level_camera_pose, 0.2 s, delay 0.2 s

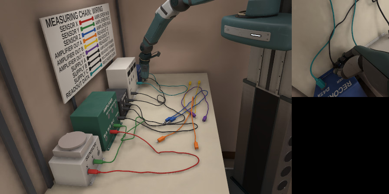R -61 519 1365, -19 61 77, -11 77 -63, 8, tips 17 36 124, 24 60 125, 6 58 125. Base. Camera 567, -4 44 90, 100 9 0
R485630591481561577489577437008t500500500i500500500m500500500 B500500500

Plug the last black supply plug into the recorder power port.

R488630591482561577488577437000t499519493i498489496m500490495
